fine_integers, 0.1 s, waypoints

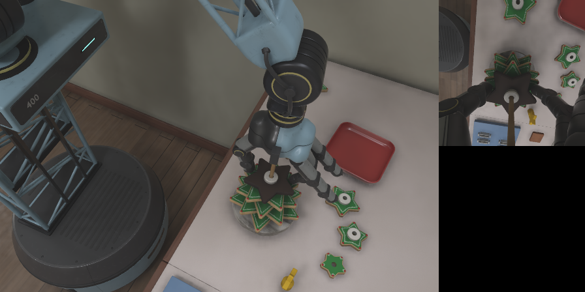R 699 13 139, 0 0 -100, 100 9 0, 72, tips 0 -49 176, 30 124 158, 0 46 178, -30 121 160. Camera 746 -380 759, -23 54 -81, 92 39 0
69898,1287,13923,21184,23185,-2,7202,0,-4904,17607,3034,12367,15799,0,4627,17803,-3034,12107,16026

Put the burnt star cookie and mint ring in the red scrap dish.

69904,1305,13893,21177,23180,8,7058,0,-4726,17606,3034,12426,15759,0,4491,17802,-3034,12583,15582
